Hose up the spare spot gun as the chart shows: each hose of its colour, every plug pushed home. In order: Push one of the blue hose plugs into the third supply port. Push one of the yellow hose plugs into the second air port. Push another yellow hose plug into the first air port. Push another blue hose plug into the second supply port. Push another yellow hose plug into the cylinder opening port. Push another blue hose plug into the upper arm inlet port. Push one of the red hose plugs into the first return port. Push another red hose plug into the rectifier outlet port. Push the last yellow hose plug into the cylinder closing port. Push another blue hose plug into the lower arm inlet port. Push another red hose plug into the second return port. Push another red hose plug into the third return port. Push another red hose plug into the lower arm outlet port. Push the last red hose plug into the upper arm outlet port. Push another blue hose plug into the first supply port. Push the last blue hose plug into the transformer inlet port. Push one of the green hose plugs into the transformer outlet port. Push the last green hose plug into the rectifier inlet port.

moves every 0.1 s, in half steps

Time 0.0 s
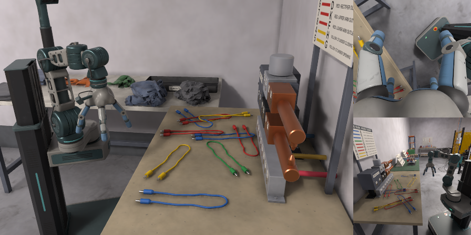C522 R429614514500600500477500597161t500407658i593500658m500593658r407500658e373557558

hold
E510491
E534471
E560449
E573438
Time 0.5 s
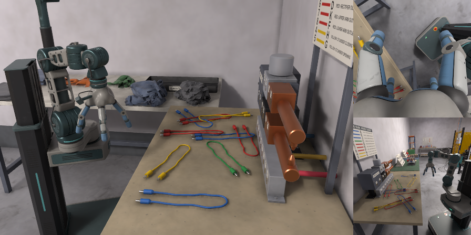C522 R429614514500600500477500597161t500407658i593500658m500593658r407500658e373557558

E562447
hold
hold
hold
hold
hold
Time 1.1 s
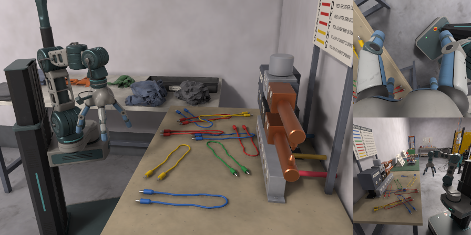C522 R429614514500600500477500597161t500407658i593500658m500593658r407500658e373557558

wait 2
Rt500506499i501500498m500501498r499500498
Rt500523505i484500505m500484505r516500505
Rt500531506i481500506m500481506r519500506
Rt500533503i481500505m500481505r519500505
Rt500524500i486500503m500481504r520500504
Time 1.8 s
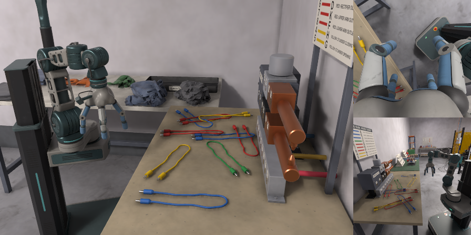C522 R429614514500600500477500597116t500441663i576500663m500576663r424500663e373557558

Rt500517497i491500501m500486502r520500503
Rt500514496i491500501m500487501r520500502
Rt500510496i493500500r520500501
Ri494500499m500493499r520500499
Ri495500499m500494499r520500498
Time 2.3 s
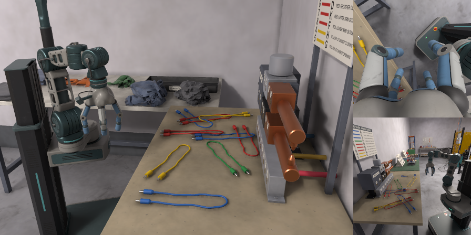C522 R429614514500600500477500597082t500459658i564500663m500560664r453500665e373557558

Ri495500499m500494499r519500497
Ri494500499m500494499r519500496
Ri493500499m500494499r519500495
R500496500i494500498m500494498r518500494
R500486500i494500498m500495498r518500493e500486500
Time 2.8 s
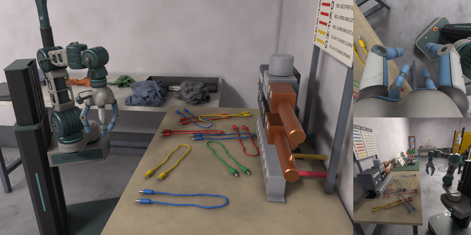C522 R429613514500600500477500597074t500459657i556500662m500552662r478500659e373557558

R500472500i494500498m500495498r517500492e500470500
R500456500i493500498m500494498r517500491e500458500
R500446500i493500498m500494498r516500490e497456497
R500444500i494500498m500494497r515500489e497454497
R501448502r515500489e499456498
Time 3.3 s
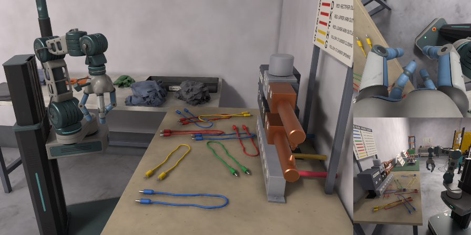C522 R429601514500600500477500597065t500459657i547500658m500543659r504500645e372547557

R501454502r514500488e501458502
R501456502r513500487e503458501
R500458500r511500488e503456501
R500456500r508500489e503456501
R500458500r505500491e503456501
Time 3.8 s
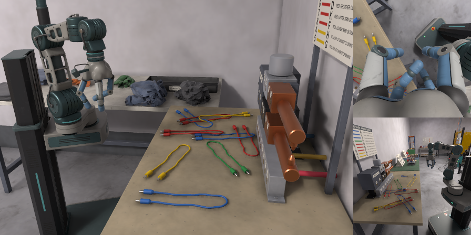C522 R429589514500600500477500597064t500459657i546500658m500541657r521500628e372535558

R500466500r503500493e503456501
R498480501r502500493e503466501
R500492500r502500493e504486499
Rr502500493e505498496
Rr501500493
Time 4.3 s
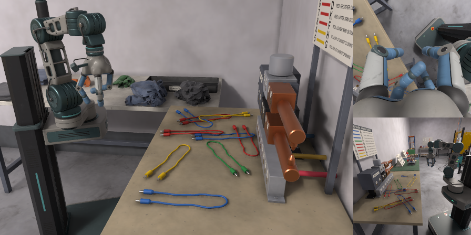C522 R429585514500600500477500597064t500459657i546500658m500541657r524500618e373529558

Rr501500494
Rr501500494
Rr500500494
Rr500500494 B500500496
Rr500500494 B501500490
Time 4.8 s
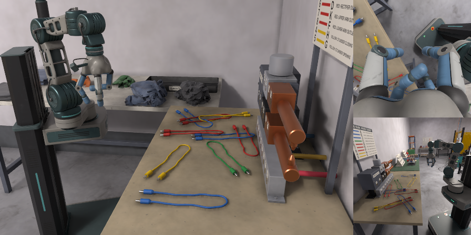C522 R428585513500600500478500598064t500459657i546500658m500541657r525500609e373529558

Rr500500494 B501500481
Rr500500494 B501500473
R497500499r499500494 B502500465
Rr499500494 B502500458
Rr499500495 B502500452
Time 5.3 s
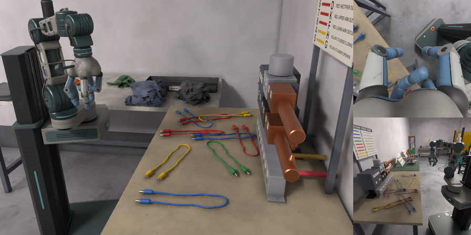C522 R419585506500600500491500600064t500459657i546500658m500541657r524500600e370529558

B503500446
B503500440
R500498500 B503500435
B503500431
B504500427
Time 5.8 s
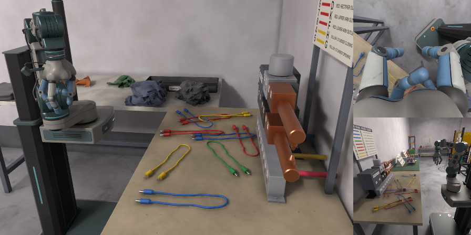C522 R398585496500600500515500599064t500459657i546500658m500541657r523500598e364529559

R500500500 B504500423
B504500421
B504500420
B504500419
B504500419
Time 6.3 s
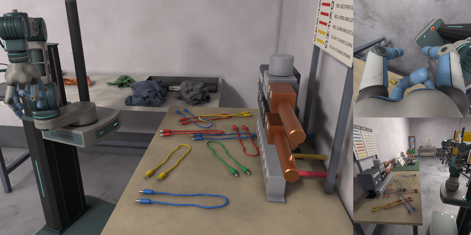C522 R371585491500600500545500589064t500459657i546500658m500541657r523500598e357529561

B504500420
B504500421
B504500424
B504500427
B504500431
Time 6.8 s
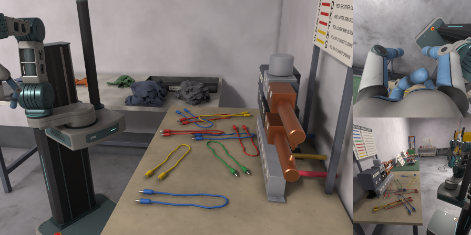C522 R345585495500600500569500572064t500459657i546500658m500541657r523500598e352529566

B503500436
B503500442
B503500448
B503500454
R502500500 B502500461
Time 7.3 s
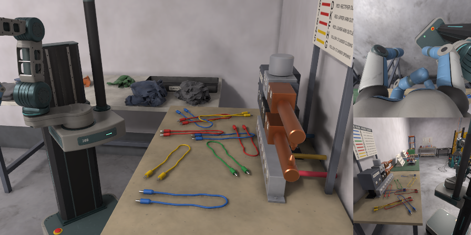C522 R327585502500600500582500557064t500459657i546500658m500541657r523500598e349529570

B501500468
B501500476
B501500484
R502500498 B501500492
B504500498
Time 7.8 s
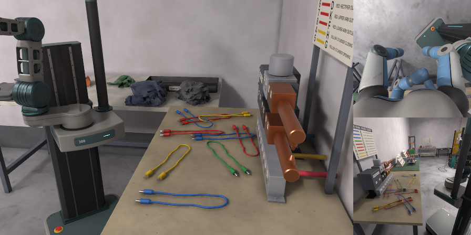C522 R322585505500600500586500551064t500459657i546500658m500541657r523500598e348529572

B515500501
B530500501
B543500500
B550500499
B552500499
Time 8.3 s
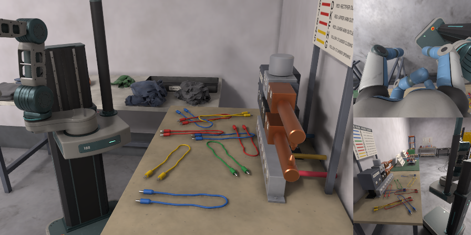C522 R333585486500600500586500551064t500459657i546500658m500541657r523500598e357529556

B549500499
B541500500
B529500500
B514500500
B504500505
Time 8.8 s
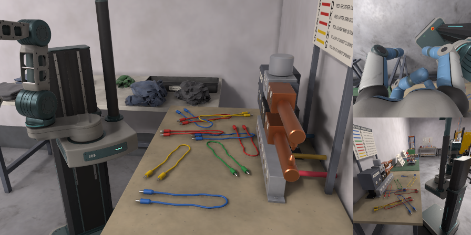C522 R341585472500600500586500551064t500459657i546500658m500541657r523500598e367529540

B501500516
B502500530
B504500543
R502500500 B505500552
B505500560
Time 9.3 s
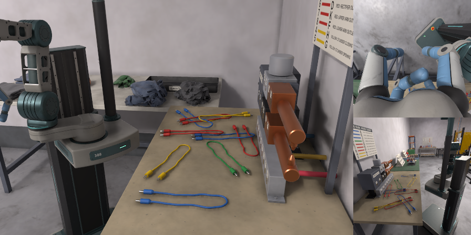C522 R355585464500600500578500563064t500459657i546500658m500541657r523500598e370529535

R502500498 B506500566
B507500571
B507500574
B507500574
B507500572
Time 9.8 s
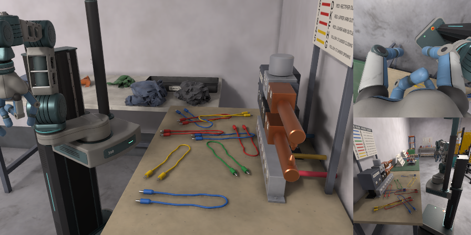C522 R384585453500600500557500582064t500459657i546500658m500541657r523500598e378529526

B507500568
B507500562
B506500553
B504500543
R497500501 B503500532
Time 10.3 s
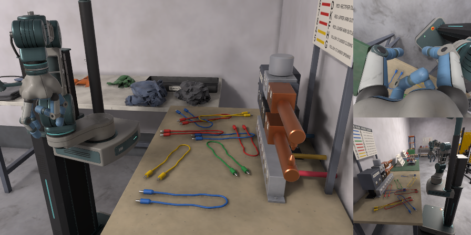C522 R405585451500600500540500592064t500459657i546500658m500541657r523500598e387529520

B502500520
B501500508
hold
hold
B500500500 E507508
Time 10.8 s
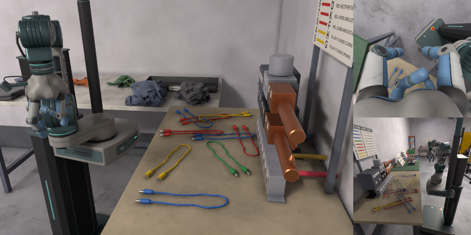C522 R409585451500600500537500593064t500459657i546500658m500541657r523500598e388529519

E528532
E555564
E579593
E590606
E584599
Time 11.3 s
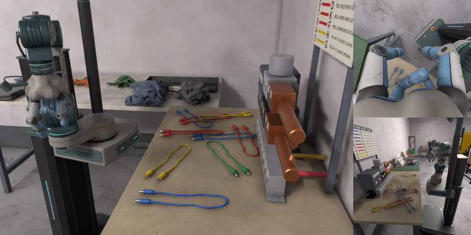C522 R409585451500600500537500593064t500459657i546500658m500541657r523500598e388529519

E563574
hold
hold
hold
hold
hold
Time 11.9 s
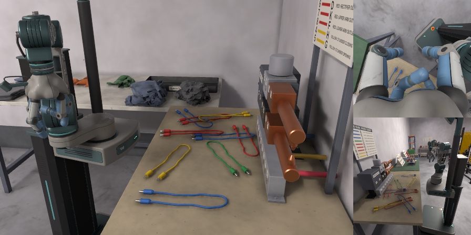C522 R409585451500600500537500593064t500459657i546500658m500541657r523500598e388529519

hold
hold
R512504503500504500500e486498493
R528510509501512502500e479496483
R551518516502522504500e492498477
R574524521503528505500e512500479
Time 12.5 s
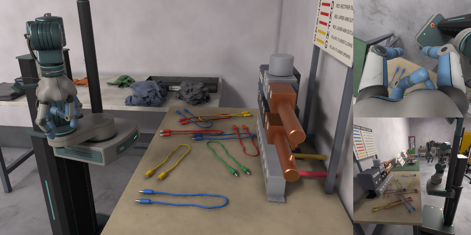C522 R417588453498600501547500588064t500459657i546500658m500541657r523500598e386529517

R591530524503534505500
R596532526504540505500
R599532527504540505500
R601532528504540505500
R599532529506540504500
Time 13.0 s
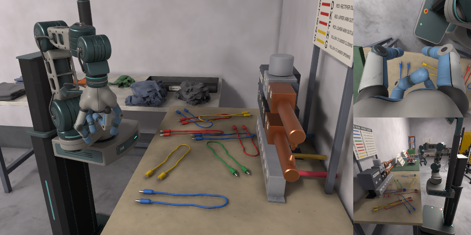C522 R443597461494600506575501566064t500459657i546500658m500541657r523500598e396529510

R599532527506540504500
R599534527505540502500
R599536527507540501500
R599534527507540501500
R598534525507540501500
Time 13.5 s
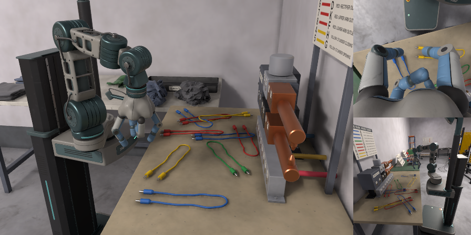C522 R469606468494599513594501534064t500459657i546500658m500541657r523500598e415528502

R599534527506540499500
R599534527508540498500
R599534527508540498500
R598534525508542498500
R599534527507542497500e569510477
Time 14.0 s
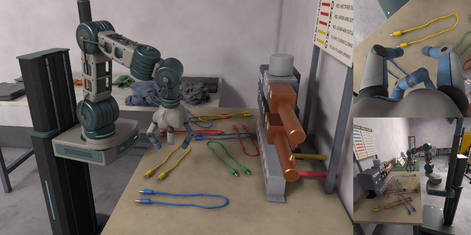C522 R496615476500598521600501497064t500459657i546500658m500541657r523500598e436529496

R598534525505540497500
R591532524505536497500
R581528522505534496500
R559520517505526496500
R537512509503516496500
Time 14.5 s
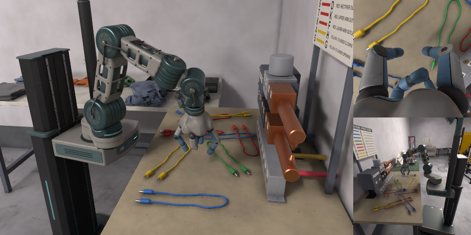C522 R515622481507597524595501469064t500459657i546500658m500541657r523500598e452532493

R519504502501508497500
hold
hold
hold
hold
Rt500513502m500493502
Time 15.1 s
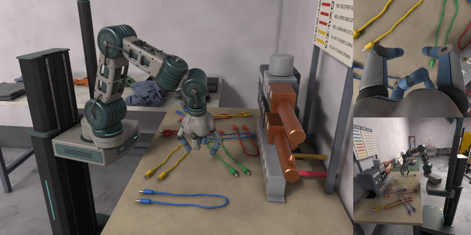C522 R518623482509597524594500466064t500459657i546500658m500541657r523500598e453532493

hold
Rt500515501m500493502
Rt500514498m500492501
Rm500490500
Rm500489499
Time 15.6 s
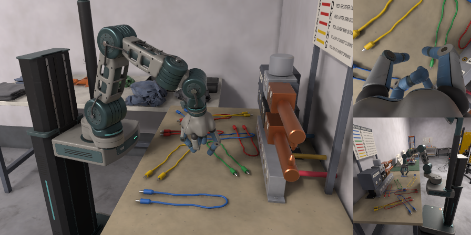C522 R518623482509597524594500466033t500479658i546500658m500531660r523500598e453532493

Rm500488498
Rt500501500m500490498
hold
hold
Rm500499500
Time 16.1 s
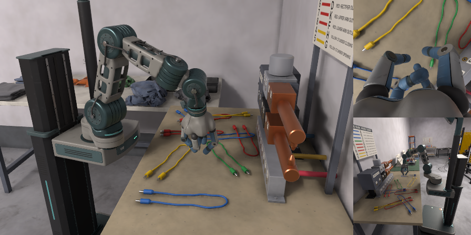C522 R518623482509597524594500466017t500482657i546500658m500518658r523500598e453532493

hold
hold
R494500496496490502500
R486500489492480502500
R473500480486462502500
R461500472479444503500
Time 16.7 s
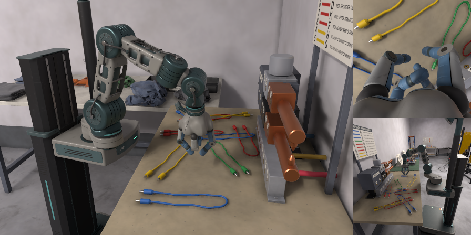C522 R513623478503598518599500486017t500482657i546500658m500518658r523500598e452532493

R451502466478430499500
R442502461478422499500
R438502456483418497500
R438502456489416496500
R437504454495416498500
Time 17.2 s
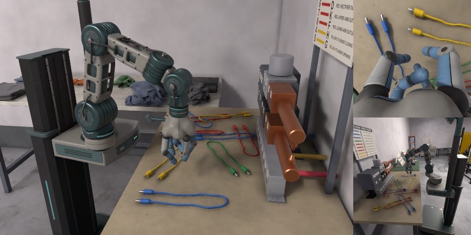C522 R498624467499600504583499556017t500482657i546500658m500518658r523500598e440530495

R437506454496416500500
R439510455498416501500
R439514455498418501500
R448526460498428501500
R457536469500442500500
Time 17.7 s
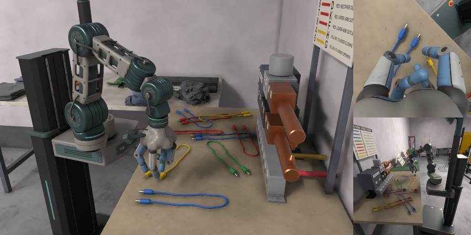C522 R482628456497600501526500597017t500482657i546500658m500518658r523500598e432530492

R474542481500462500500
R487542491498480501500
R496534497
R500522500
hold
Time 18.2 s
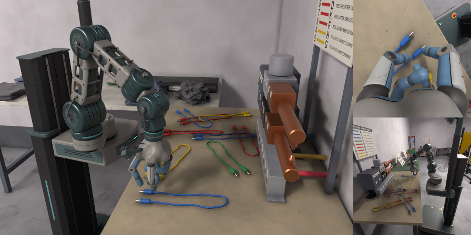C522 R479637454497600500512500599017t500482657i546500658m500518658r523500598e433531489

hold
hold
R500506500
R499510498
R497516499500498500500
R497520499
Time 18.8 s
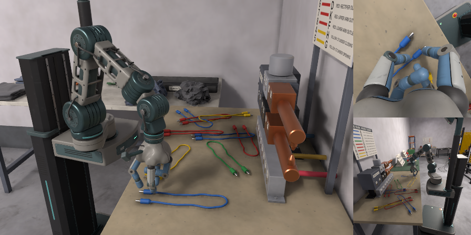C522 R479639454497600500512500599017t500482657i546500658m500518658r523500598e434532488

R498520501
R500516500
R500510500
R500508500i499500499
Ri498500499
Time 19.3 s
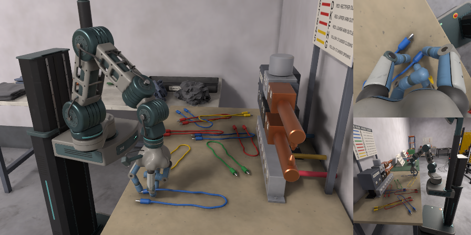C522 R479642454496600500512500599017t500482657i546500657m500518658r523500598e436532487

Ri497500500
hold
Ri496500501
Ri496500502
hold
Ri497500502
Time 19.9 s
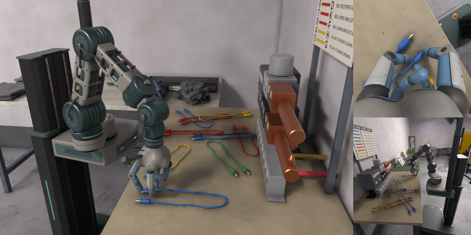C522 R479642454496600500512500599017t500482657i545500658m500518658r523500598e436532487

Ri498500501
Rt500509500i499500500m500489497
Ri500500499
Rt500507500i500500498m500489497
Ri501500497m500488495
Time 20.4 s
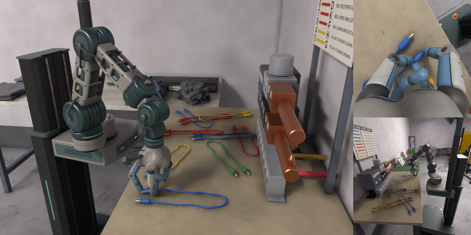C522 R479642454496600500511500599005t500488658i545500657m500512657r523500598e436532487

Rt500505498m500487494
R500504500501500497500t500507497m500485492
Rt500509496i499500501m500484490
Rt500511495i498500503
Rt500513494i493500503
